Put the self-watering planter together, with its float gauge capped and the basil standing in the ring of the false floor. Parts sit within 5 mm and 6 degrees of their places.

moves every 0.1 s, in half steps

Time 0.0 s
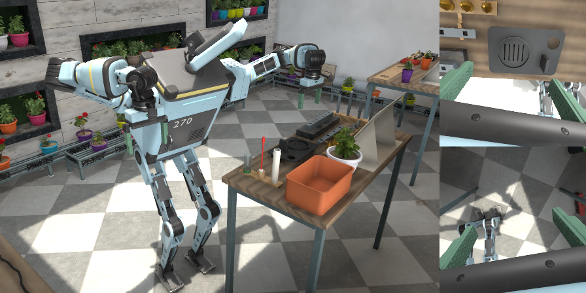C527 R445631501500600500423500436110e375582532 L602644640500600500423500436110e581604712

hold
B499500497
B496501488
B493502475
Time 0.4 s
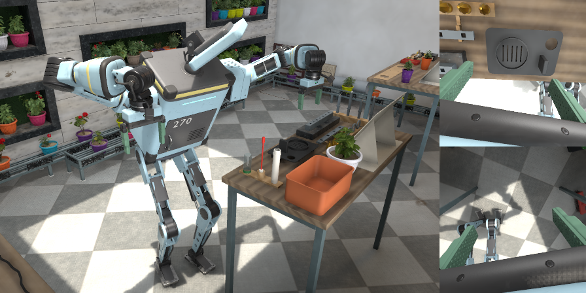C527 R441631502500600500422500438110e373582533 L602644637500600500422500438110e581604711

B489503462
B486504452
B483505443
B481506435
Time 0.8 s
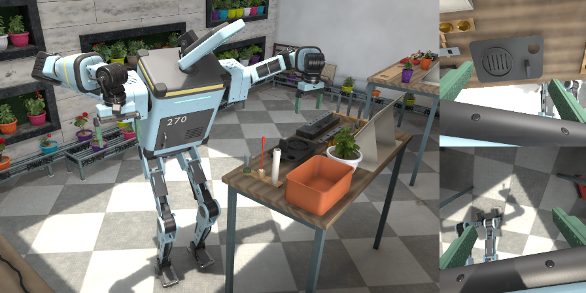C527 R417631511500600500413500451110e356582551 L597644621500600500413500450110e587604698

B479507429
B478507424
B478507423
B478507424
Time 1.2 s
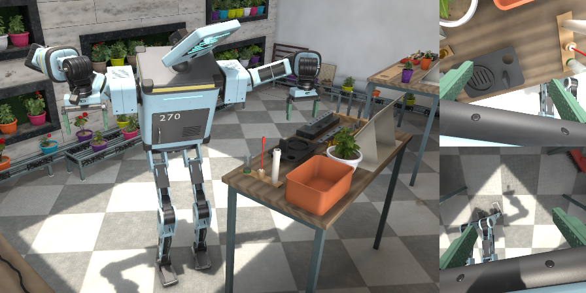C527 R385631533500600500404500472110e335583584 L585644598500600500404500472110e593604676

B479507426
B480506430
B482506437
B484505445
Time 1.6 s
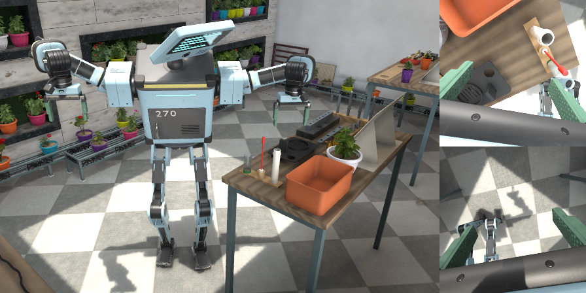C527 R361631557500600500400500492110e322583619 L570644581500600500400500492110e594604654

B487504454
B490503465
B493502477
B497500490
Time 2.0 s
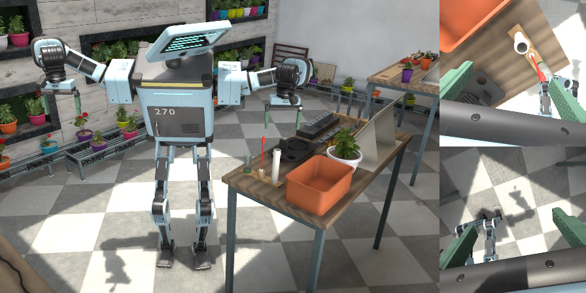C527 R352631570500600500400500501110e318583639 L562644574500600500400500501110e592604643

hold
hold
hold
hold
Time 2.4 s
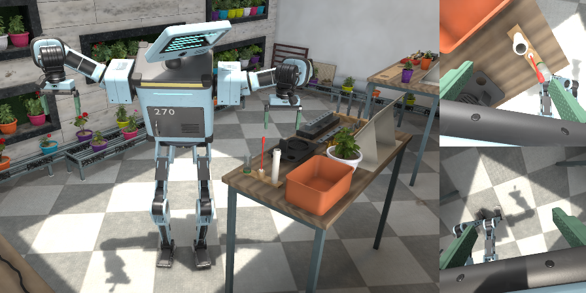C527 R352631570500600500400500501110e318582639 L562644574500600500400500501110e592604643

hold
hold
hold
L506514521500490500460
L512526541500480500460
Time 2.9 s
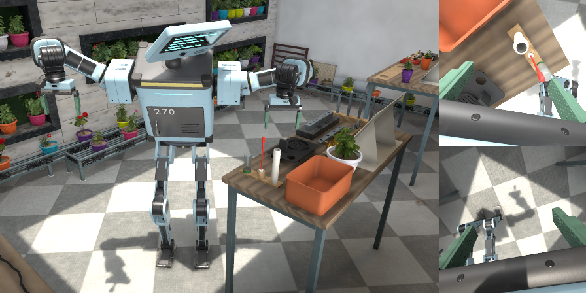C527 R351631570500600500400500501110e318582639 L562645575500600500400500498102e593607644

L512524539500482500460
L509516524500488500460
L505512519502490499461
L505512519502492499500
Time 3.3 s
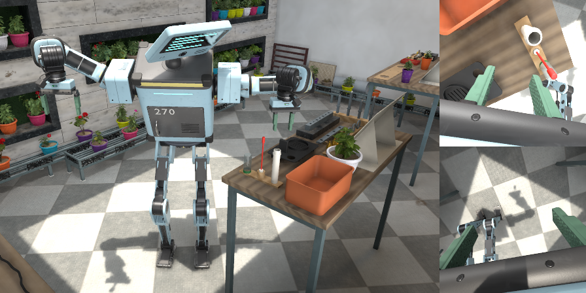C527 R352631570500600500400500501110e318582639 L564649582500600500401500487044e595621647

L505512519500492500500
L506512521500490500500e502540509
L505512519500490500500e502522516
L506512521502492499500e502512519
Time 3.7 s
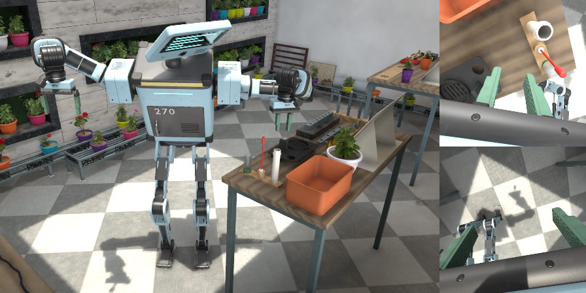C527 R352631570500600500400500501110e318582639 L565652586500600499402500480034e596630649

L508516527500488500500e501518527
L512520534500484500500e499524534
L514524540500482500500e498528542
L514524540500480500500e496522547
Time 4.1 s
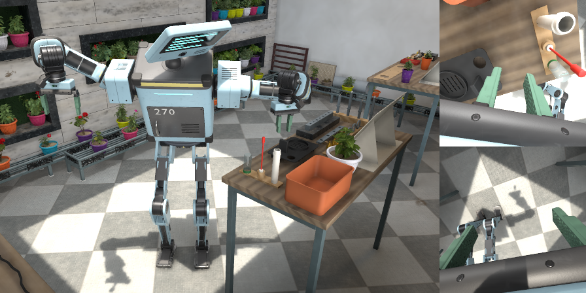C527 R352631570500600500400500501110e318583639 L568656593500600499405500470034e596635656

L515532552501474502500e491528560
L519544566500468500500e484534584
L522552580500464500500e476530605
L524550583500462500500e468516614
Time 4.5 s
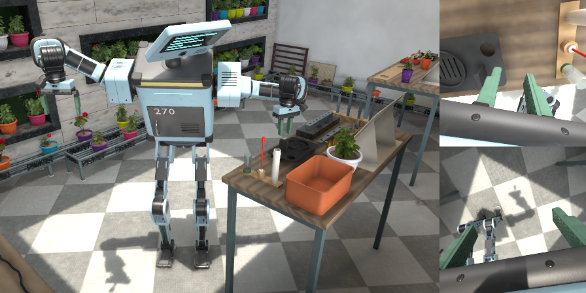C527 R352631570500600500400500501110e318582639 L572665607500600499414500449034e592642674

L525548580501462502500e462498616
L522546577502462499500e456486606
L518538562502470499500e459496583
L514528547500478500500e464504558
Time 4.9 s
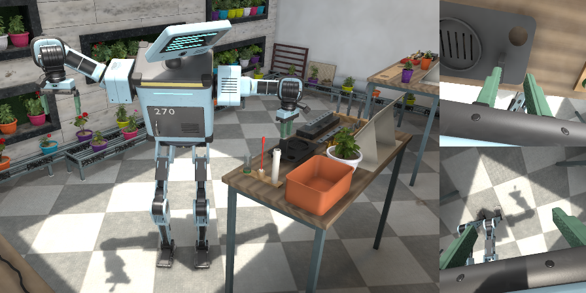C527 R352631570500600500400500501110e318582639 L576675623500600500431500428034e583641697

L508518527500488500500
L503506510500494500500
hold
hold
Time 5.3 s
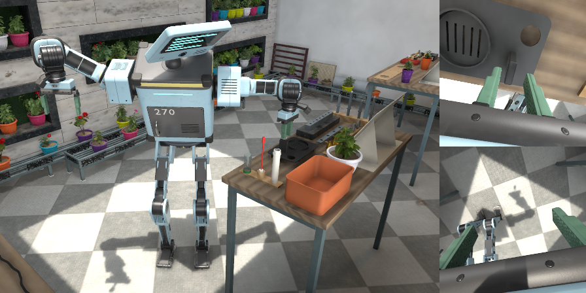C527 R352631570500600500400500501110e318583639 L578677627500600500436500423034e581642701

L500522500
L501544502
L501556502
L500554500
